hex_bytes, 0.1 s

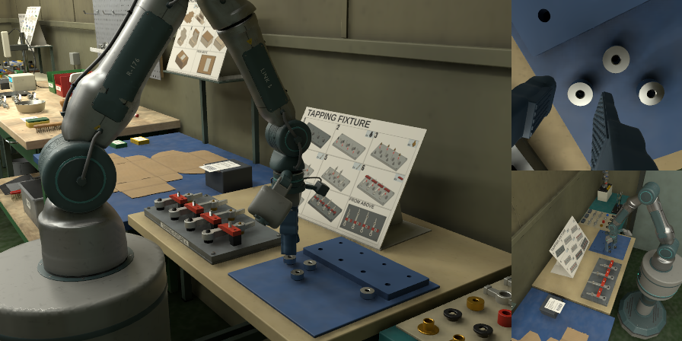R 59 516 1165, 0 100 0, -15 0 -99, 40. Base. Camera 560, -1 28 96, 100 3 0

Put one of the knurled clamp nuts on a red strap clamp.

7F27F48668008008008F4800800800
